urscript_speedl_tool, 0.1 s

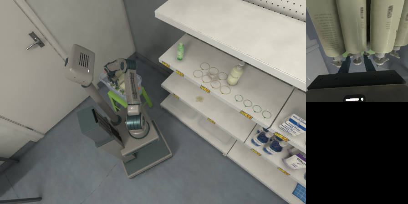R -495 1278 896, -7 100 -7, 77 0 -64, 41. Base. Camera 1890, -8 88 46, 100 9 0

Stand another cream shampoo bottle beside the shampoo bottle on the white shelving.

speedl(in_tool([0.000, 0.000, 0.089, -0.03, 0.11, 0.00]), a=5)
rq_move(160)
set_base([0.000, 0.000, 0.00])
